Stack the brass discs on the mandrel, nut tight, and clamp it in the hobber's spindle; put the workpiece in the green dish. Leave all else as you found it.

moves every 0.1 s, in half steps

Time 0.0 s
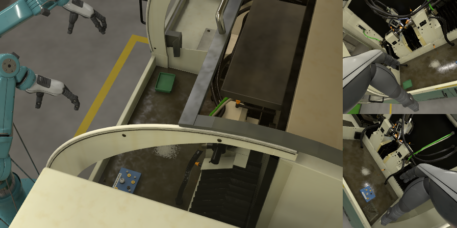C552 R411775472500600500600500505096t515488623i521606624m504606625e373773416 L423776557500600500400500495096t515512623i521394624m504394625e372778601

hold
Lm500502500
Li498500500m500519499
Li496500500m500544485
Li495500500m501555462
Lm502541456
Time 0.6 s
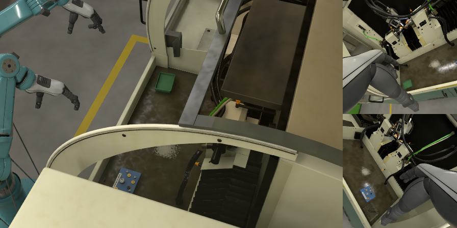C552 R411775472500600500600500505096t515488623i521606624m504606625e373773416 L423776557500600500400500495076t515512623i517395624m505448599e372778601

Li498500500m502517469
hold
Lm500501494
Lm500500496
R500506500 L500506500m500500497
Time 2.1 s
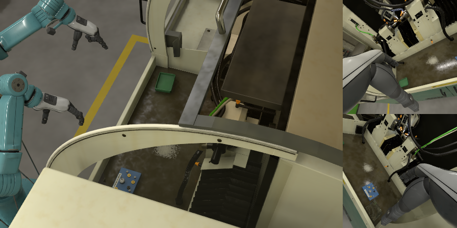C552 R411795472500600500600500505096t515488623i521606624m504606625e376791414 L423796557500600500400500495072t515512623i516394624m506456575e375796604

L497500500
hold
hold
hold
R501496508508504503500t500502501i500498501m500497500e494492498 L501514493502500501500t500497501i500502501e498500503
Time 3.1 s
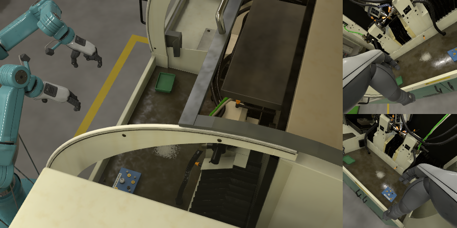C552 R409786486488593534598517487085t515497625i521596625m504598625e372783417 L419814547497600505400497500045t515496623i516415620m506456575e373795607

R484458592542546531500t500504500i500495500m500495500e497458556 L480594444505508504500t500487483i500511484e507506491
R483470599534550532500t500505500i500495500m500495500e506464571 L482594442503508502500i501510491e519522479
R487486604527554531500t500505500i500495500m500495500e507468579 L486594440502510501500t500491490i501510497
R490502607522556527500t500505500i500495500m500495500e506474583 L487594439501512498500t501490496i501507499
R494520608520556526500t500505500i500495500m500495500e507484582 L490596439501516498500t502489499i501506500
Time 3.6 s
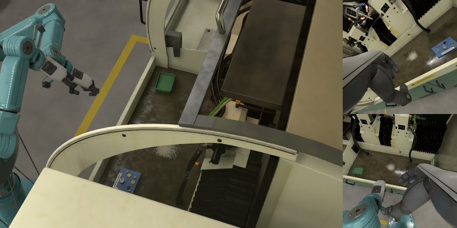C552 R405781515489576564574549454071t515503624i521588625m504590625e373774436 L415839531497600509400497509020t516479606i517430608m506456575e378801601

R501536605520554526500t500505500i500495500m500495500 L493596441500518497500t500497500i500502499
R509548599525552527500t500505500i500495500m500495500 L496596444498522499500t500496499i501507497m500500498
R515556591528548529500t500504500i500495500m500495500 L494596447496526499500t500502500i500502500m500500499e520564480
R521554577531544529500t500504500i500495500m500495500 L492596448494530498500t501498500e515570487
R522550566530538526500t500504500i500495500m500495500 L487596452493532499500t500499500i500501501m500500501e511568493
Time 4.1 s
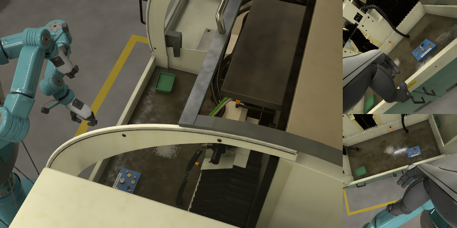C552 R409794540504558582533576444057t515510624i521581625m504582625e377777453 L413865516500600507405498532014t517475606i517434608m506456573e384816595

R517538546524526521500t500504500i500495500m500495500 L481590457492532501500t501492497i502508497m500500498e504562501
R512524530516516515500t500504500i500495500m500495500 L477580464489532501500t500499500i500501500m500500501e499556504
R506510515508510506500t500504500i500495500m500495500 L480558474492524501500t500500501i499497501
Rt500504500i500495500m500495500 L485538483494516501500
Rt500504500i500495500m500495500 L495520491
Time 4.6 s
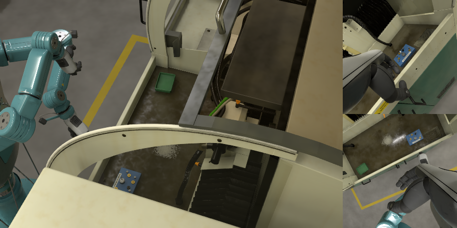C552 R411798546509550586519584449043t515516624i521573625m504575625e380781456 L408882508500600500415500552012t517472607i517434608m506457574e384829595

Rt500504500i500495500m500495500 L500506497
Rt500504500i500495500m500495500
Rt500505500i500495500m500495500
Rt500505500i500495500m500495500
Rt500505500i500495500m500495500
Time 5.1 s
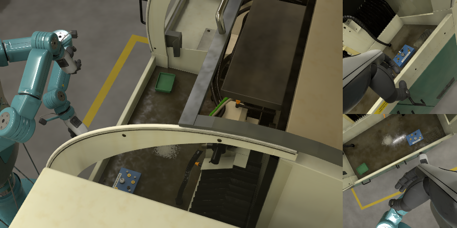C552 R411798546509550586520584449028t515522624i521565625m504567625e380781456 L409882508500600500415500552012t517472607i517434608m506456574e384829595

Rt500505500i500495500m500495500
Rt500505500i500495500m500495500 B502502497
Rt500505500i500495500m500495500 B509507491
Rt500505500i500495500m500495500 B518514482
Rt500505500i500495500m500495500 B527520473
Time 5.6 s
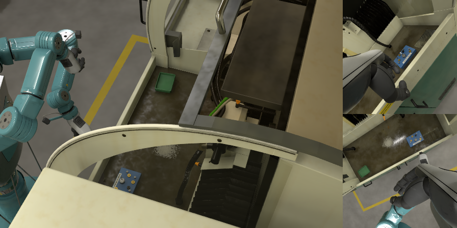C552 R415798546512550586518584449015t516529625i521558626m504560625e382781457 L412882508500600500416500554012t517472607i517434608m506456574e390829595

Rt500505500i500494500m500495500 B534526465
Rt500505500i500494500m500495500 B540531458
Rt499505500m500495500 B546534453
Rt499505500m500495500 B550536449
Rt500506500 B552538447
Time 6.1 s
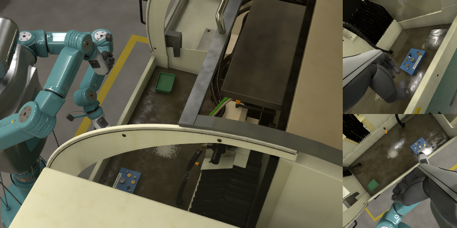C552 R447798543527550582508584446000t515537625i521551626m504551626e395781461 L436882507500600500428500569012t517472607i517434608m506456574e426829596

Rt500506500 B552538447
Rt500503500i500499500 B550537448
Rt501510496i500493497m500497498 B548535451
Rt502517493i499487495m500494497 B544532455
Rt504528486i498481490m500491495 B538528461
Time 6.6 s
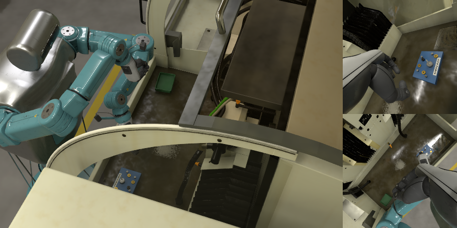C552 R477798534542550576498584446000t515543624i522550625m504548624e411781463 L460882500500600500442500582012t517472607i517434608m506456574e468829590

Rt505533482i497477488m501490494 B530524467
B523518475
Rt506530483 B515511485
Rt506526486i498480489m502493496 B506505494
Rt506525487i498481490
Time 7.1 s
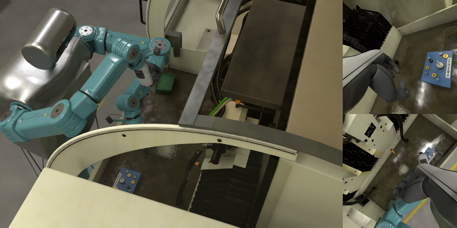C552 R487798529547550573494584446000t513546622i521549625m502547624e418781463 L468882497500600500448500585012t517472607i517434608m506456574e485829585

hold
Rt505519491i498485492m502496497
hold
Rt506528484i497479488m503492495
Rt506528484i495480489m502491495
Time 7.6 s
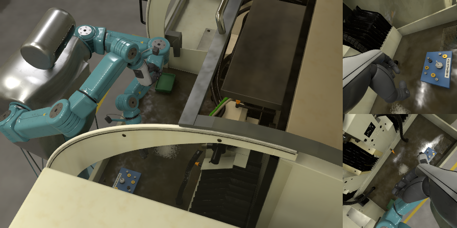C552 R486798529547550573494584446000t515548622i523548624m507549624e418781463 L467882497500600500448500585012t517472607i517434608m506456574e485829585

hold
hold
L495506496500510500500
L487514490500522500500
L482526484500536500500
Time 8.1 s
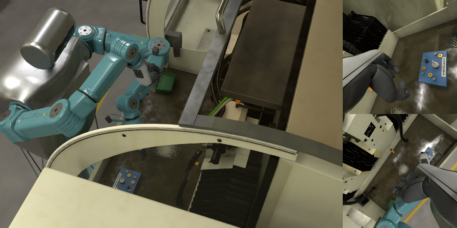C552 R487798529547550573494584446000t515548622i523549625m508549624e418781463 L465884496500600500458500591012t517472607i517434608m506456574e485830585

L477534477500548500500
L473538473500556500500
L471538472499558502500
L473538473499556502500e494506478
L476540476497552500500e493508474
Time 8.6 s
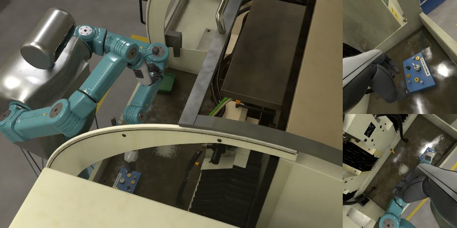C552 R487798529547550573494584446000t515548622i523549625m508549624e418781463 L458894489500600500507500600012t517472607i517434608m506456574e484834581

L482548484498538499500e492518478
L489556491500522500500
L495552496500510500500
L498542499
L500522500
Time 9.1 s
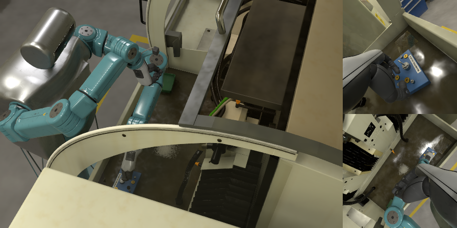C552 R487798529547550573494584446000t515548622i523549625m508549624e418781463 L456907487500600500522500598012t517472607i517434608m506456574e482840577

L500508500
hold
hold
L498508499
L498516499
L498520499
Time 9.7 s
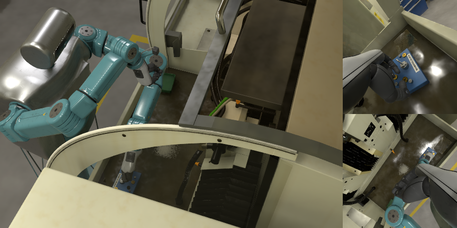C552 R487798529547550573494584446000t515548622i523549625m508549624e418781463 L456909486500600500522500598012t517472607i517434608m506456574e481842577

L500520500
L500518500
L500514500
L500508500
hold
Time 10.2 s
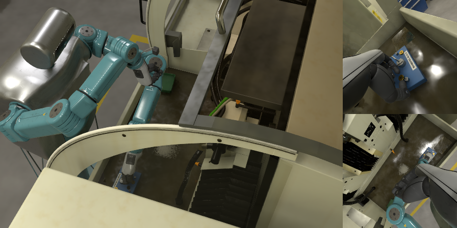C552 R486798529547550573494584446000t515548622i523549625m508549624e418781463 L456912486500600500522500598012t517472607i517434607m506456574e480844576

Lt500497500i500502501
Lt500495500i500505501
hold
L499504502i500505500
Lt500498500i500505500
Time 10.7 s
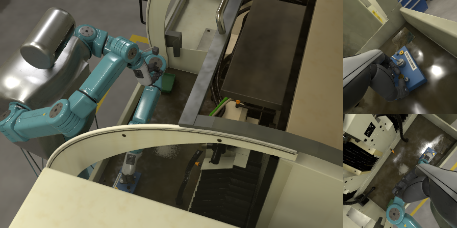C552 R486798529547550573494584446000t515548622i523549625m508549624e418781463 L456912486500600499522501598004t517468607i518440608m506457574e480844576

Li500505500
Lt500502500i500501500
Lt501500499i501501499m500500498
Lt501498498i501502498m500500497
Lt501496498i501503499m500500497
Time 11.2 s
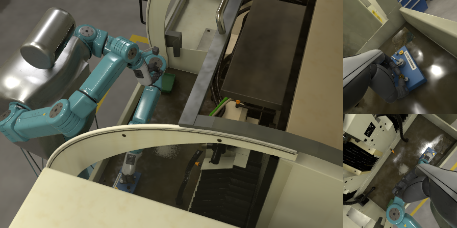C552 R487798529547550573494584446000t515548622i523549625m508549624e418781463 L456912486500600499522500598003t518467606i519442607m506456572e480844576

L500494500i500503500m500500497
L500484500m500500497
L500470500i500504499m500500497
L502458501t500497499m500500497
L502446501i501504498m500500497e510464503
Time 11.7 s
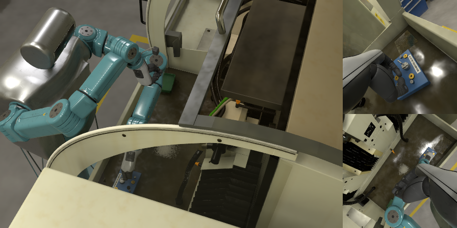C552 R487798529547550573494584446000t515548622i523549625m508549624e418781463 L456907486500600500522500598000t518465605i519445607m506456568e481841577

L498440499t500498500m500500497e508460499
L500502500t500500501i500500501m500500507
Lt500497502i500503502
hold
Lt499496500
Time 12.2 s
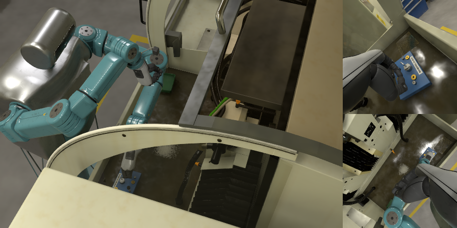C552 R487798529547550573494584446000t515548622i523549625m508549624e418781463 L456904486500600500522500598000t518461607i519448608m506457574e482839577

Lt500495500
Lt500499499i500501499
L500490500500498500500t500502499i500499499
L499476502500494500500t500507500i499493499
L496474502500480500500t500510502i498487500
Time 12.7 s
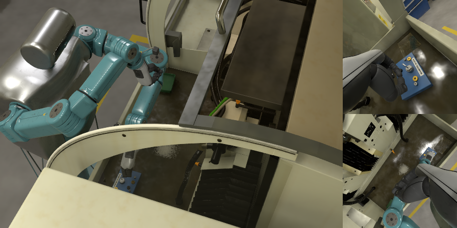C552 R487798529547550573494584446000t515548622i523549625m508549624e418781463 L456901487500600500518500598000t518464606i519444608m506456574e482838578

L492484504500462500500t500510500i498488500
L489492504500450500500t500506500
L489498504500444500500t500503499
L489500504500442500500
L489502504500442500500
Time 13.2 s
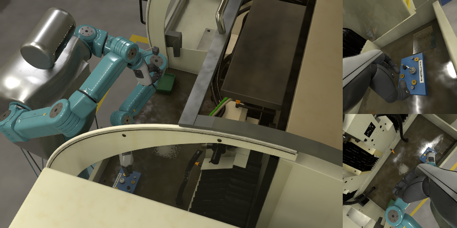C552 R487798529547550573494584446000t515548622i523549625m508549624e418781463 L453899488500600500470500596012t518472606i517434608m506456574e481842576

L489510504500448500500
L490520503500458500500e484524475
L496532502500474500500e486522482
L499540502e489522494
L499530502501498498500
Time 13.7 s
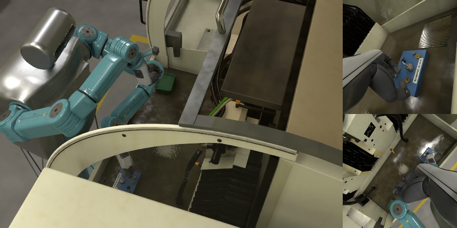C552 R487798529547550573494584446000t515548622i523549625m508549624e418781463 L452906488500600500446500584012t518472606i517434608m506456574e477849572

hold
L500502500
hold
hold
L500506500
L500514500
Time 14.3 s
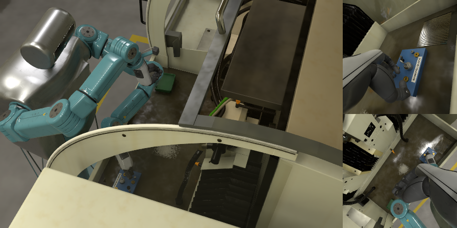C552 R487798529547550573494584446000t515548622i523549625m508549624e418781463 L452907488501600500446500584012t518472606i517434608m506456574e477850572

L501518498
L501518498
L500518500
L500516500
L500510500
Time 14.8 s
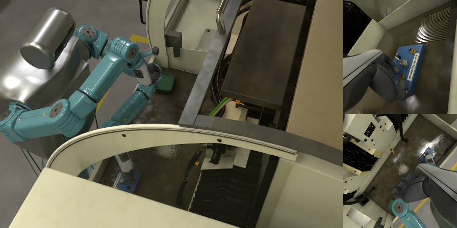C552 R487798529547550573494584446000t515548622i523549625m508549624e418781463 L452912488501600500446500584012t518472606i517434608m506456574e476853572

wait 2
Lt500496500i500503500
Lt500495500i501504500
Li501504501
Li500504501
Lt500498500i500504501
